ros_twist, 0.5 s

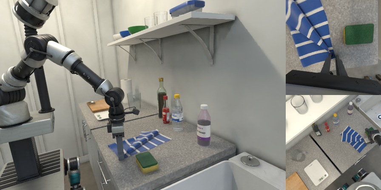R 398 436 15, 0 0 -100, 95 -31 0, 18. Camera 1058 249 438, -88 42 -22, 44 89 -7

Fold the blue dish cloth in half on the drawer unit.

twist: {linear: {x: 0.029, y: -0.007, z: 0.073}, angular: {x: 0.00, y: 0.00, z: 0.00}}
gripper: {position: 0.034}
